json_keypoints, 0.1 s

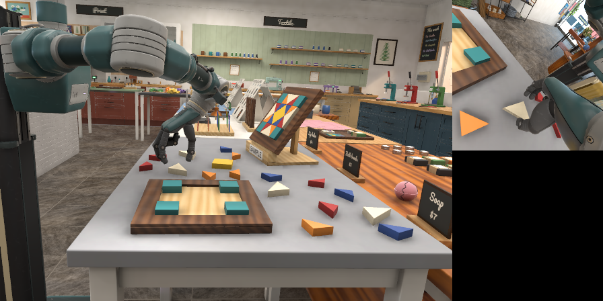R 407 -119 44, 0 0 -100, -94 -34 1, 52, tips 15 13 125, 24 80 126, 6 81 126, -10 40 66, -21 39 59. Base. Camera 472 -978 261, 8 97 -22, 100 -7 5
{"arm": {"points": [407.6, -118.5, 163.8, 440.9, -106.7, 43.6, 373.2, -130.9, 44.0], "thumb": [15.4, 13.3, 124.5], "index": [23.7, 79.9, 125.5], "middle": [6.0, 80.5, 125.6], "ring": [-10.0, 40.1, 66.0], "little": [-21.0, 39.3, 59.4]}, "base": [0.0, 0.0, 0.000]}

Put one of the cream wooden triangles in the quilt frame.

{"arm": {"points": [406.9, -117.5, 161.3, 440.6, -105.2, 41.3, 372.6, -129.5, 41.4], "thumb": [15.5, 13.4, 124.5], "index": [23.8, 79.8, 125.5], "middle": [6.0, 80.4, 125.6], "ring": [-10.1, 40.2, 65.6], "little": [-20.7, 39.3, 59.3]}, "base": [0.1, 0.0, 0.000]}
